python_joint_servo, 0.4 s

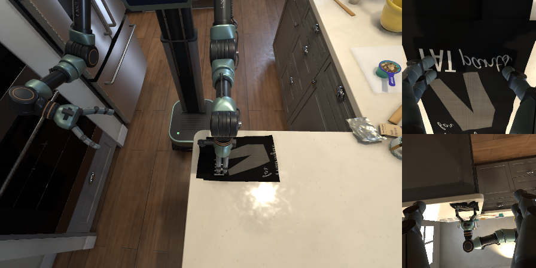R joints 27 19 81 66 -104 -164, 545 -202 1029, 1 72 -69, -100 6 5, 126, tips 0 -75 145, 12 74 147, -12 74 147. L joints 37 2 63 2 -100 -2, 606 251 931, 1 0 -100, -100 3 -1, 101, tips 0 60 145, 12 -58 146, -12 -58 146. Torso joints 829. Camera 859 242 1586, -47 -11 -88, -6 99 -9
right.servo_j([0.464, 0.339, 1.417, 1.155, -1.814, -2.865])
right.gripper.move(0.126)
right.move_thumb(0.000, -0.075, 0.145)
right.move_index(0.012, 0.074, 0.147)
right.move_middle(-0.012, 0.074, 0.147)
left.servo_j([0.643, 0.029, 1.108, 0.026, -1.743, -0.041])
left.gripper.move(0.101)
left.move_thumb(0.000, 0.060, 0.145)
left.move_index(0.012, -0.058, 0.146)
left.move_middle(-0.012, -0.058, 0.146)
torso.move(0.829)

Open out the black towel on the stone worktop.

right.servo_j([0.465, 0.338, 1.414, 1.154, -1.814, -2.866])
right.move_thumb(0.000, -0.076, 0.145)
left.servo_j([0.650, 0.014, 1.091, 0.015, -1.731, -0.034])
left.gripper.move(0.099)
left.move_thumb(0.000, 0.058, 0.146)
left.move_index(0.012, -0.058, 0.147)
left.move_middle(-0.012, -0.059, 0.147)
